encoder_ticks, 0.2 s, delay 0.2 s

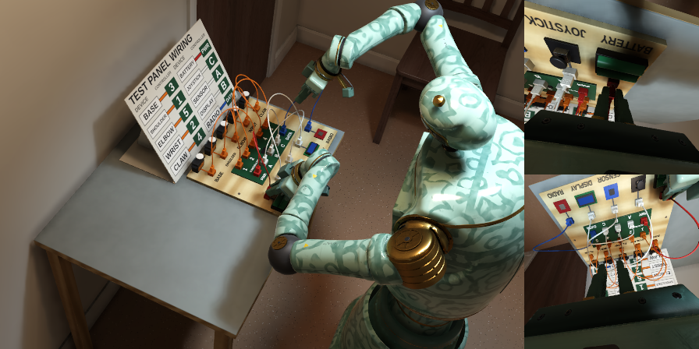R joints 126 55 -107 122 107 -90 96, 523 -234 252, 41 0 -91, 1 100 0, 19. L joints 69 5 -86 98 58 -116 125, 509 -44 51, 59 1 -81, 0 100 1, 11. Torso joints 228. Base. Camera 181 1046 1433, 21 -62 -76, -91 -41 9
3485,2673,835,3436,3264,1020,3137,19,2827,2110,1072,3163,2708,733,3468,11,228,0,0,2048

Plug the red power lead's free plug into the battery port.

3485,2673,835,3434,3265,1021,3136,19,2818,2111,1061,3147,2684,761,3457,0,228,0,0,2048
